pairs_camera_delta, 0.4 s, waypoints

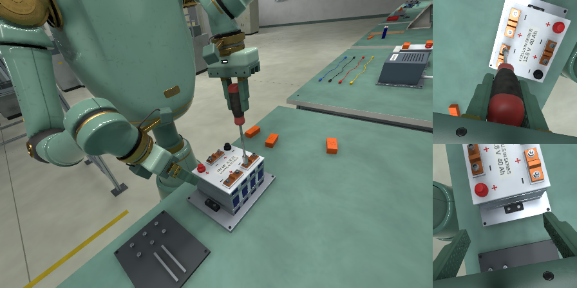R -90 66 468, 47 45 76, 72 30 -62, 94. L 53 -96 471, 20 83 52, -75 -21 63, 29. Base. Camera 504, -15 -81 -57

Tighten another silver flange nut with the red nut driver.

R: position x=+0 y=+1 z=+1 rotation rx=+0.1 ry=+0.0 rz=-0.3 | L: position x=+1 y=+4 z=-1 rotation rx=+4.4 ry=+19.5 rz=+11.3 grip=-10 | base forward=+0 left=+0 turn_left=+0.0
